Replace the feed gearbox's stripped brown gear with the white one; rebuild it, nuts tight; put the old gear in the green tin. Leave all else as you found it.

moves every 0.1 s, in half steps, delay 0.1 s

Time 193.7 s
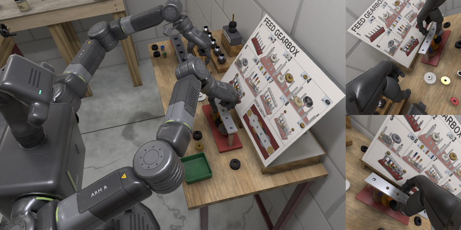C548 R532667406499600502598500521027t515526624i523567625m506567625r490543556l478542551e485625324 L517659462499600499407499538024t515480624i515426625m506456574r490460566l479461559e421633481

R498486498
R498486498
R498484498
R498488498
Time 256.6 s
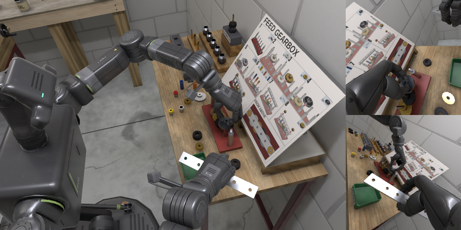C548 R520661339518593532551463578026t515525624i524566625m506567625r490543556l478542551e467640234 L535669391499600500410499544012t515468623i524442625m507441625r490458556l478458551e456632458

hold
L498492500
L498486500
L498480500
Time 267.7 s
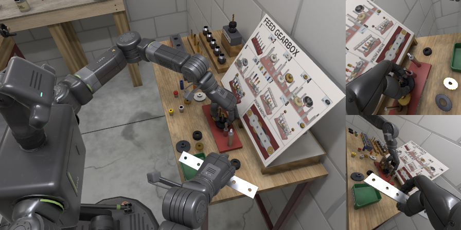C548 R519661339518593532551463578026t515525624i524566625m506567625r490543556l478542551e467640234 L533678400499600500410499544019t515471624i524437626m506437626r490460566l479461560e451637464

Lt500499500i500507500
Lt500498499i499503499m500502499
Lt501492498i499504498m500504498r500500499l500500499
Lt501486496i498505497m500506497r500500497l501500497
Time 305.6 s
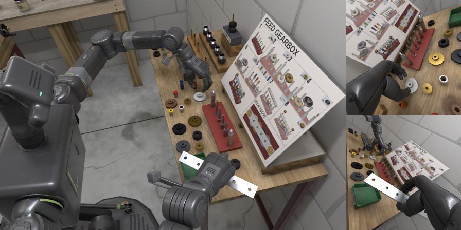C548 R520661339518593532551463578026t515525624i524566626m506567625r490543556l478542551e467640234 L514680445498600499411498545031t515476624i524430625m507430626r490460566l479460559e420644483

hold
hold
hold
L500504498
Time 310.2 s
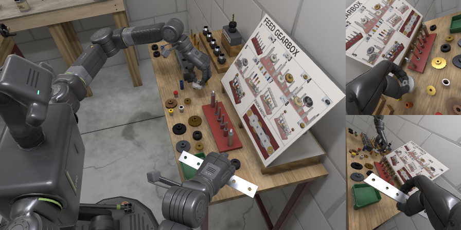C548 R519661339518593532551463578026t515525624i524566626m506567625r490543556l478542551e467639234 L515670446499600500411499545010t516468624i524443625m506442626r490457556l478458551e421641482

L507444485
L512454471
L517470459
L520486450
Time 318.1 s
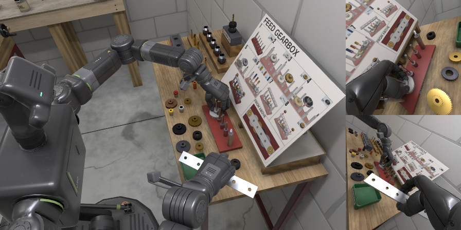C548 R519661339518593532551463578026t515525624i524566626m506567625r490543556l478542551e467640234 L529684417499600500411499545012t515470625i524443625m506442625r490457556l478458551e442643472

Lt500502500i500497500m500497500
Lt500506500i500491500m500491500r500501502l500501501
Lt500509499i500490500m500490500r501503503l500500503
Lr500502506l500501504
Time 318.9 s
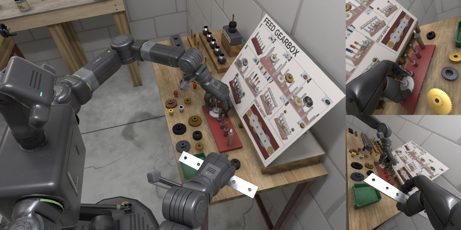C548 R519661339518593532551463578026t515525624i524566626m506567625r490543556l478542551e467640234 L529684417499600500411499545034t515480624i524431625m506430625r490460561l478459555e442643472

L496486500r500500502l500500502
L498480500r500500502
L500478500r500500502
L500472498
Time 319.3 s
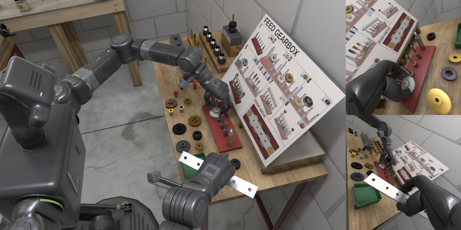C548 R519661339518593532551463578026t515525624i524566626m506567625r490543556l478542551e467640234 L529682417499600500411499545032t515477624i524431625m506430625r490460564l478461559e442643472

L498456500r500500501
L496440500
L486430499
L469436494
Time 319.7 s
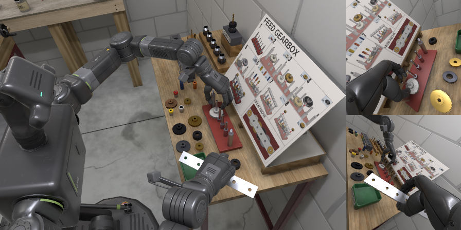C548 R520661339518593532551463578026t515525624i524566626m506567625r490543556l478542551e467640234 L529675417499600500411499545032t515477624i524431625m506430625r490460566l478461559e442640472

L443456491e473478516
L427480486
L422500484
L430518483
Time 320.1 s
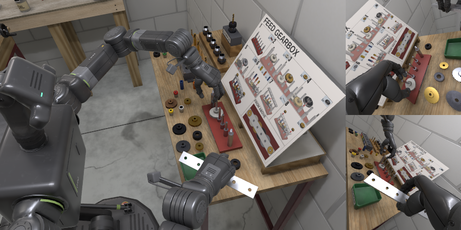C548 R519661339518593532551463578026t515525624i524566626m506567625r490543556l478542551e467640234 L519664415499600500411499545032t515477624i524431625m506430625r490460566l478461559e437636475

L451546486
L473564492
L488568497
L494558500
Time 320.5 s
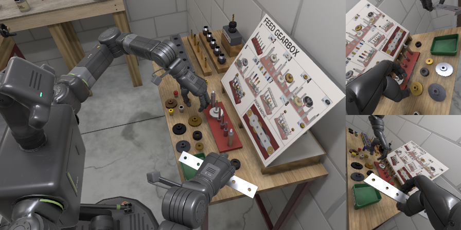C548 R519661339518593532551463578026t515525624i524566626m506567625r490543556l478542551e467640234 L509671412499600500411499545032t515477624i524431625m506430625r490460566l478461559e431640478

L496538500e494508502
L496520500
L496506500
hold
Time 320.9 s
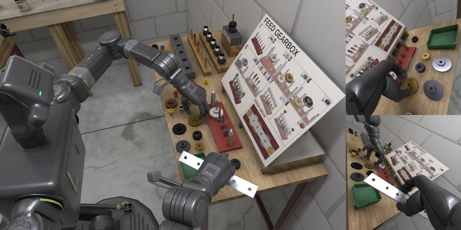C548 R520661339518593532551463578026t515525624i524566626m506567625r490543556l478542551e467639234 L508682412499600500411499545032t515477624i524431625m506430625r490460566l478461559e429642479

hold
hold
Rt501525492
hold
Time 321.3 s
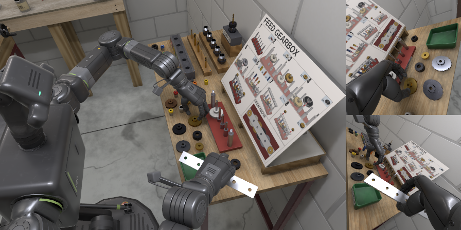C548 R520661339518593532551463578026t515525624i524566626m506567625r490543556l478542551e467640234 L508682412499600500411499545032t515477624i524431625m506430625r490460566l478461559e429642479

L498500498
L498506498
L498514500
L498520502
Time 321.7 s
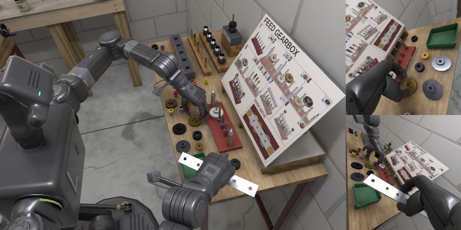C548 R519661339518593532551463578026t514525624i524566626m506567625r490543556l478542551e467640234 L508683412499600500411499545032t515477624i524431625m506430625r490460566l478461559e429643479

L498520502
L498518500
L498514500
hold
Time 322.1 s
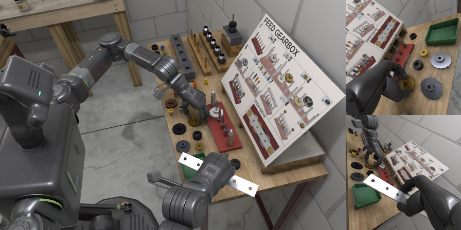C548 R519661339518593532551463578026t514525624i524566626m506567625r490543556l478542551e467640234 L508688412499600500411499545032t515477624i524431625m506430625r490460566l478461559e429644479

Rt504524492m499489496
hold
hold
hold
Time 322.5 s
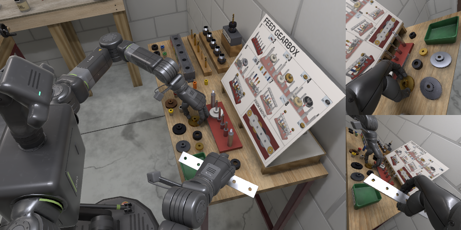C548 R519661339518593532551463578026t515525624i524566626m506567625r490543556l478542551e467640234 L508689412499600500411499545032t515477624i524431625m506430625r490460566l478461559e429645479

Lt500497501i500504500m500504500
L498498500t500496501i500505500m500505500
Lt500496500i500505500m500505500
Lt500494500i500505500m500505500
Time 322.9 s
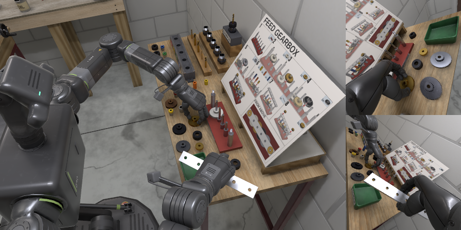C548 R519661339518593532551463578026t515525624i524566626m506567625r490543556l478542551e467640234 L508689412499600500411499545026t515475625i524434625m506433625r490460566l478461559e429645479

L498498500t500494500i500505500m500505500
Li500505500m500505500
Lt500495500i500505500m500505500
Li500505500m500500499
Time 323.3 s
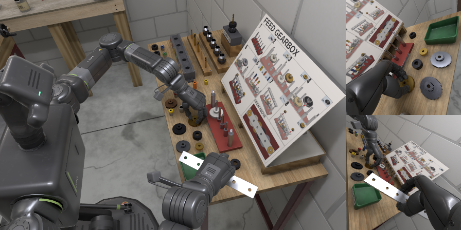C548 R519661339518593532551463578026t515525624i524566626m506567625r490543556l478542551e467640234 L508689412499600500411499545015t515469625i524440625m506439626r490460566l478461559e429645480

Lt500499499i500506500
Lt500494498i499502499m500504498
Lt501489497i498503498m500508498r500500498l501500498
Lm500506499r500500497
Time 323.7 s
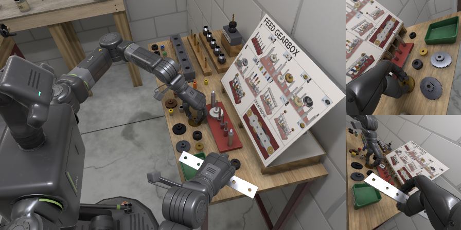C548 R519661339518593532551463578026t515525624i524566626m506567625r490543556l478542551e467640234 L508689412499600500411499545012t515468625i524444626m506439625r490460566l478461559e429645480

Lt501488497i499504498m500506498r500500497l501500497
Lr500500497
Lr500500497l500500498
Lr500500497l500500498
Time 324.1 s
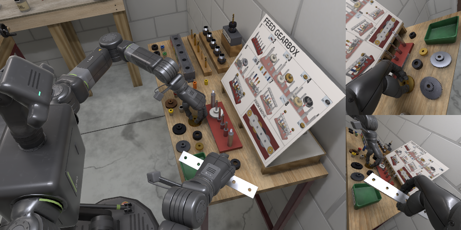C548 R519661339518593532551463578026t515525624i524566626m506567625r490543556l478542551e467640234 L508689412499600500411499545011t515467625i524443625m506440626r490460562l479461556e429645480

Lr500500497l500500498
hold
L500494500r500499498l500499498
L500490500
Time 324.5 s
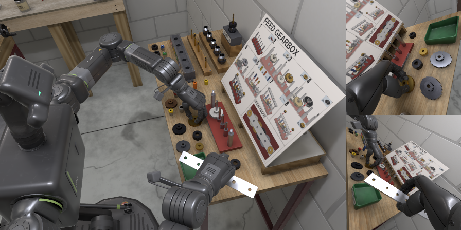C548 R519661339518593532551463578026t515525624i524566626m506567625r490543556l478542551e467640234 L508689412499600500411499545011t515467625i524443625m506440626r490460559l479460554e429645480

L498486500
L498482500r500499498l500499499
L498480500
L498478498
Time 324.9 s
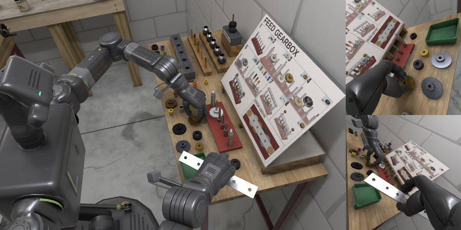C548 R519661339518593532551463578026t515525624i524566626m506567625r490543556l478542551e467640234 L508686413499600500411499545011t515467625i524443625m506440626r490459557l478459552e429644480

L498470498r499498499l500499499
L500460498t501487496i499505498m500508497
L498448498t501485495i499506498
L498440500t501484495m499509496
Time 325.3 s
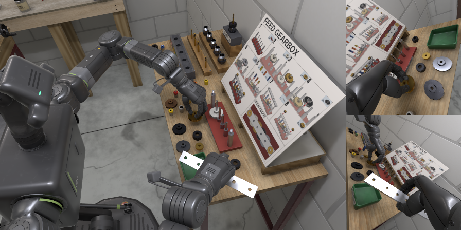C548 R519661339518593532551463578026t515525624i524566626m506567625r490543556l478542551e467640234 L508681412499600500411499545011t515467625i524443625m506440626r490457556l478458551e429642479

Rt501524492i498487496 L498436500
L500438498t501485495e509472493
L506438496
L518446495
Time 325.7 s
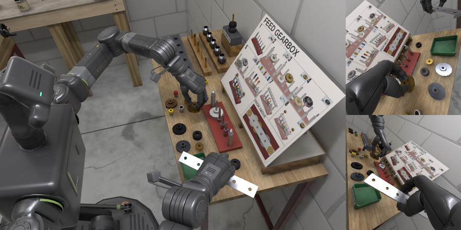C548 R519661339518593532551463578026t515525624i523566626m506567625r490543556l478542551e467640234 L508669412499600500411499545010t515466624i524443625m506440626r490457556l478458551e430638478

L535460491
L547480486
L555492484
L557496485
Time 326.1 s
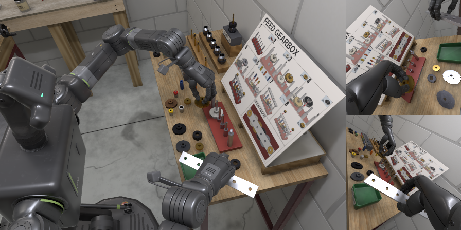C548 R519661339518593532551463578026t514525624i523566626m506567625r490543556l478542551e468640234 L515661411499600500411499545010t515466624i524443625m506440626r490457556l478458551e437634474

L555500488
L549502488
L536510493e522498480
L522516496
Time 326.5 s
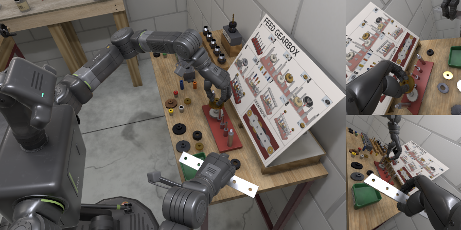C548 R520661339518593532551463578026t514525624i523566626m506567625r490543556l478542551e467640234 L527661408498600500411499545010t515466624i524443625m506440626r490457556l478458551e446634468

L510514499
L502512500
hold
hold
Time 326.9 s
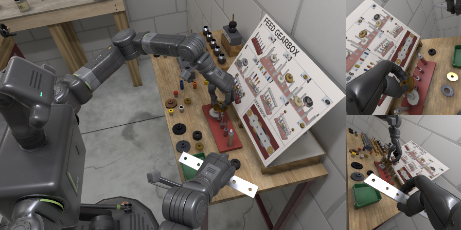C548 R519661339518593532551463578026t514525624i523566626m506567625r490543556l478542551e467640234 L531665408499600500411499545010t515466624i524443625m506440626r490457556l478458551e448635467

hold
Rt503524492
hold
hold
hold
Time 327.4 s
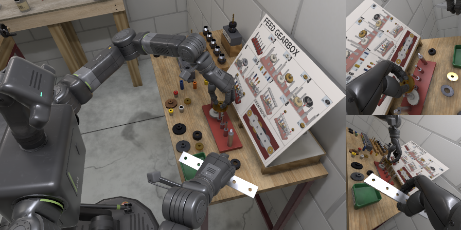C548 R519661339518593532551463578026t515525624i523566626m506567625r490543556l478542551e467640234 L531665408499600500411499545010t515466624i524443625m506440626r490457556l478458551e448635467

Lt500486495
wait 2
L496496502
L496498504500498500500
hold
L496500502
L496500500
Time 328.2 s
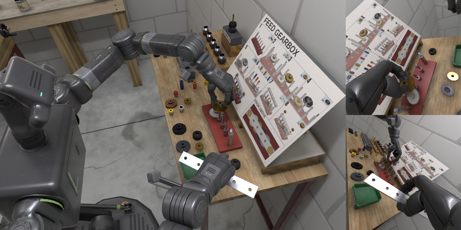C548 R519661339518593532551463578026t515525624i523566626m506567625r490543556l478542551e467640234 L531665408499600500410499544010t515466624i524443625m506440626r490457556l478458551e447635467

L496502500500498500500
L498502498
hold
L498502498
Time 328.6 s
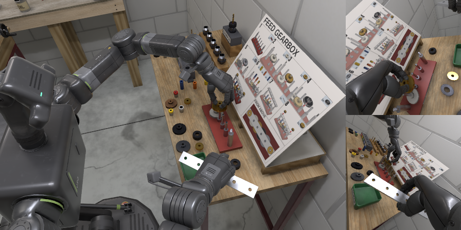C548 R519661339518593532551463578026t515525624i523566626m506567625r490543556l478542551e467640234 L530666409499600500410499543010t515467624i524443625m506440626r490457556l478458551e447635467

L498496500
hold
hold
hold
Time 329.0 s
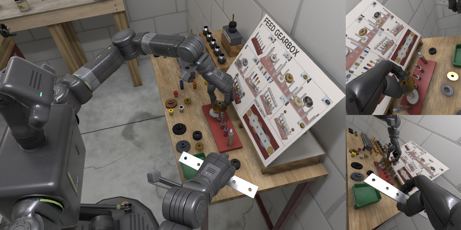C548 R520661339518593532551463578026t515525624i523566626m506567625r490543556l478542551e467640234 L531666409499600500410499543010t515467624i524443625m506440625r490457556l478458551e447635467

hold
hold
L498498498
hold
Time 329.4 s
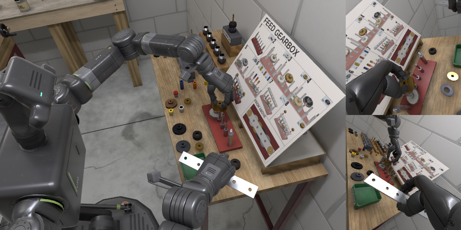C548 R519661339518593532551463578026t515525624i523566626m506567625r490543556l478542551e467640234 L531666408499600500410499543010t515467624i524443625m506440625r490457556l478458551e447635467

L498500498t499485496
L498502500
L498504500
hold
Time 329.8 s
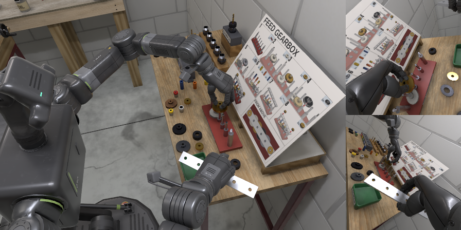C548 R519661339518593532551463578026t515525624i523566626m506567625r490543556l478542551e467640234 L531667408499600500410499543010t514467625i524443625m506440626r490457556l478458551e447635467

L496500500
hold
L498500500
L498502500
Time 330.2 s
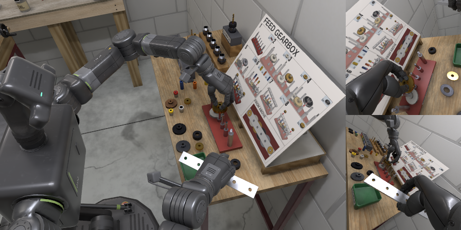C548 R519661339518593532551463578026t515525624i523566626m506567625r490543556l478542551e467640234 L531667408499600500410499543010t514467625i524443625m506439626r490457556l478458551e447636467

L498502500
L498504500
L498506500
L498506500
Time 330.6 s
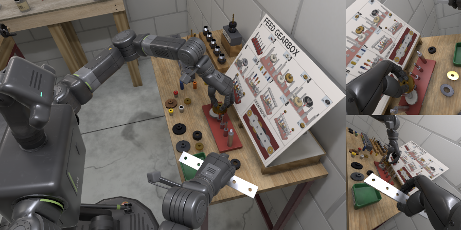C548 R519661339518593532551463578026t515525624i523566626m506567625r490543556l478542551e467640234 L531669408499600500410499543010t514467625i524443625m506439626r490457556l478458551e447637468

L498506500
L498508500
L496508502t501485495
L496508502
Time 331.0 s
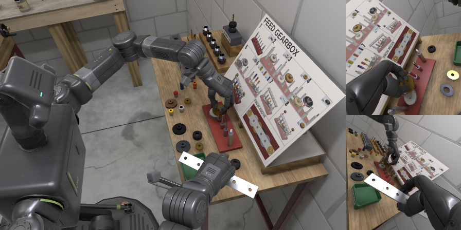C548 R519661339518593532551463578026t515525624i523566626m506567625r490543556l478542551e467640234 L531671408499600500410499543010t514467625i524443625m506440626r490457556l478458551e447638468

L496508500
L496508500
L496508500
L496508500
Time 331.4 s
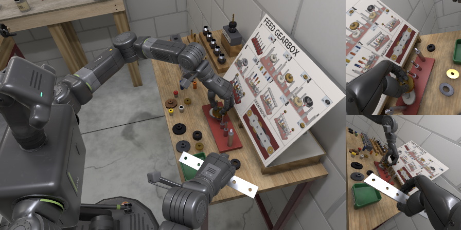C548 R520661339518593532551463578026t515525624i523566626m506567625r490543556l478542551e467640234 L530673408499600500410499543010t514466625i524443625m506439626r490457556l478458551e447639468

L498508500
L498508500
L498508500
L498508500
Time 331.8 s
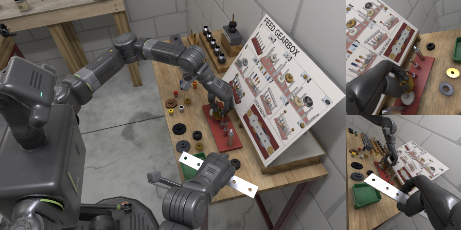C548 R519661339518593532551463578026t515525624i523566626m506567625r490543556l478542551e467640234 L531676408499600500410499543010t514466625i524443625m506439626r490457556l478458551e447640468

L498508500
L498508502
L496508502t502486495m500510496
L496510500
